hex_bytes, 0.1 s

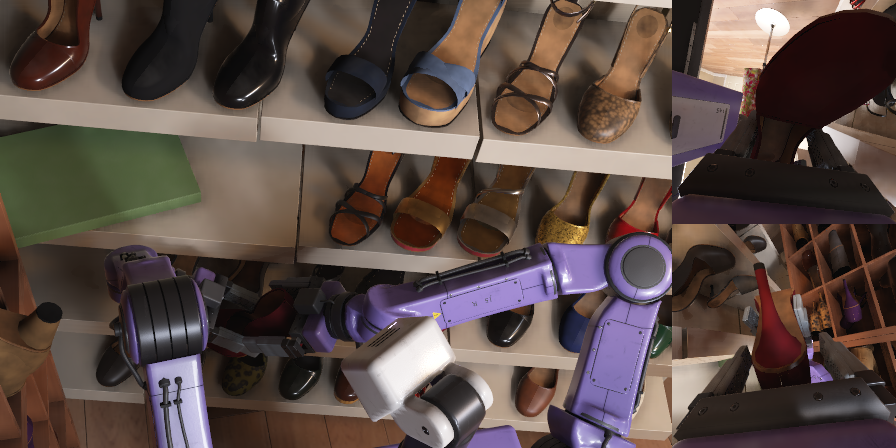R 17 1176 684, -79 55 28, -33 0 -94, 94. L 5 1237 698, 91 38 -17, 16 4 99, 66. Camera 1479, 8 80 59, 99 -10 0

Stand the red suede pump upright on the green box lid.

80080080080B8018096CF80080080080080080066A
